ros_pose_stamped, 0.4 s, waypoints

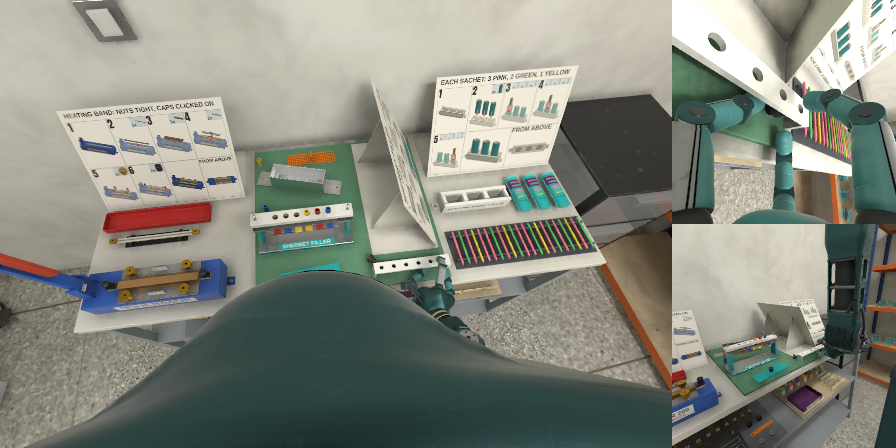R 340 -309 39, 86 -39 -33, -21 -86 47, 43, tips 0 -29 152, 26 15 153, -26 15 152. Base. Head -7 62. Camera 94 -8 823, 47 -6 -88, -12 -99 0
pose: {position: {x: 0.3398, y: -0.3091, z: 0.0394}, orientation: {x: 0.815, y: 0.040, z: 0.515, w: 0.265}}
gripper: {position: 0.0425}
thumb: {thumb_x: 0.0000, thumb_y: -0.0294, thumb_z: 0.1522}
index: {index_x: 0.0256, index_y: 0.0148, index_z: 0.1526}
middle: {middle_x: -0.0257, middle_y: 0.0148, middle_z: 0.1522}
base: {forward: 0.0000, left: 0.0000, turn_left: 0.000}
head: {pan: -0.121, tilt: 1.082}

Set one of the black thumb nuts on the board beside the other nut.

pose: {position: {x: 0.3585, y: -0.3184, z: 0.0392}, orientation: {x: 0.812, y: 0.041, z: 0.517, w: 0.269}}
gripper: {position: 0.0429}
index: {index_x: 0.0257, index_y: 0.0154, index_z: 0.1527}
middle: {middle_x: -0.0258, middle_y: 0.0145, middle_z: 0.1522}
